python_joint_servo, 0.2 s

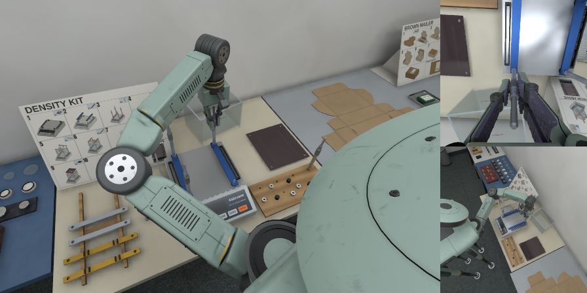R joints -31 108 70 97 68 107 119, 663 -173 1013, -1 0 -100, 21 98 -1, 13. Torso joints 604. Base. Camera 207 156 1542, 51 -40 -76, -60 -80 1
arm.servo_j([-0.535, 1.881, 1.221, 1.699, 1.191, 1.860, 2.072])
arm.gripper.move(0.013)
torso.move(0.604)
base.move(0.000, 0.000, 0.000)

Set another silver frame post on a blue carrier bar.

arm.servo_j([-0.540, 1.882, 1.219, 1.706, 1.193, 1.852, 2.568])
arm.gripper.move(0.000)
